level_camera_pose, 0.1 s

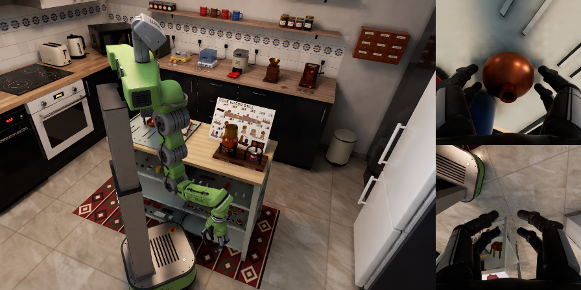R 45 1038 726, -6 100 -8, 78 0 -62, 31, tips 18 -24 147, 18 23 146, -18 24 147, -18 -24 146. L -430 1069 1790, 0 100 0, -97 0 -24, 103, tips 19 59 147, 18 -60 147, -18 -59 147, -18 59 147. Base. Camera 1109, 3 58 82, 100 -6 0
R511759432494600492578500438031t500500500i500500500m500500500r500500500 L393767698500600500403500476103t500500500i500500500m500500500r500500500 B500500500

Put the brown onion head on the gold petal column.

R511759431494600492578500438031i500499500 L393769698500600500403500476103
